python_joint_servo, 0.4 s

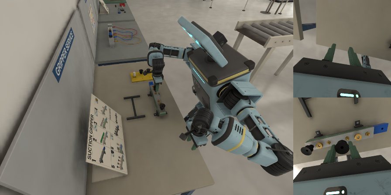R joints 113 30 -80 115 -84 100 -95, 407 -97 159, -1 -1 -100, 0 -100 1, 40. L joints 123 84 -84 126 102 -103 -134, 350 395 189, 0 0 -100, 4 -100 0, 40. Torso joints 448. Base. Camera 655 698 877, -15 -69 -70, -98 21 1
right.servo_j([1.964, 0.530, -1.390, 2.006, -1.473, 1.742, -1.655])
right.gripper.move(0.040)
left.servo_j([2.150, 1.461, -1.466, 2.201, 1.772, -1.802, -2.342])
left.gripper.move(0.040)
torso.move(0.448)
base.move(0.000, 0.000, 0.000)

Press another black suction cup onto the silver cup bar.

right.servo_j([1.946, 0.357, -1.437, 1.941, -1.529, 1.692, -1.555])
right.gripper.move(0.030)
left.servo_j([2.152, 1.460, -1.464, 2.202, 1.774, -1.803, -2.339])
